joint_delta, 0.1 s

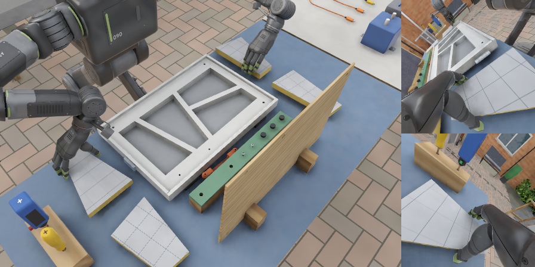R joints 117 70 -135 139 -115 104 -17, 292 -377 43, 0 0 -100, -6 -100 0, 96, tips 15 -11 123, 21 104 125, 4 105 125, -12 106 121, -28 100 104. L joints 23 70 -15 100 107 -86 -75, 374 368 42, 0 0 -100, 0 100 0, 96, tips 15 14 122, 21 -107 124, 4 -106 125, -13 -107 121, -28 -102 104. Torso joints 225. Base. Camera 925 -498 904, -42 43 -80, 71 70 0

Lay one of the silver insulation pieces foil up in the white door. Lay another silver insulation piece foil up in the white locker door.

R500500500500500500500498t500502501i500495501m500495500r500494500l500499501 Lt500495501i500505501m500505500r500505500l500503502 B500500500
